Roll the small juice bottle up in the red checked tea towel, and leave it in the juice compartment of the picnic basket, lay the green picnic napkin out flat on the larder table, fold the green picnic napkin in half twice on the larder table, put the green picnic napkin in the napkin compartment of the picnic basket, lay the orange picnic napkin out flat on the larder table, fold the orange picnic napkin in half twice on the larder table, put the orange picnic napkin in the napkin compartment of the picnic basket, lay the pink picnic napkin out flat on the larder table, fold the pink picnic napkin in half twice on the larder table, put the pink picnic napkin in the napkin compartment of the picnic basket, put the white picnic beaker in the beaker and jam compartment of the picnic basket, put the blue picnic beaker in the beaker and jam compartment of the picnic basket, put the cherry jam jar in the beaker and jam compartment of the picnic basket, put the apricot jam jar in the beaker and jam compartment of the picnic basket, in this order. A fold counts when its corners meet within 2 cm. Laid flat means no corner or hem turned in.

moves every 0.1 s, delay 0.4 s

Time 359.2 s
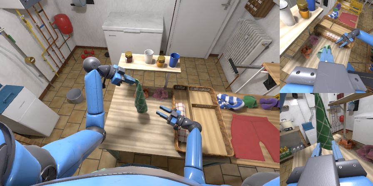C553 R530674348418509557557500582036e554653240 L492627367575564515520500402002e448642298 E506554

hold
hold
hold
hold
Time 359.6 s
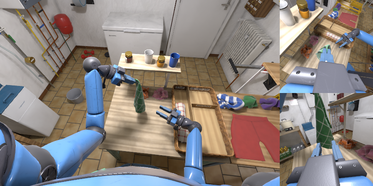C553 R530674348418509557557500582036e554653240 L492627367575564515520500402002e448642298 E506554

hold
hold
hold
hold
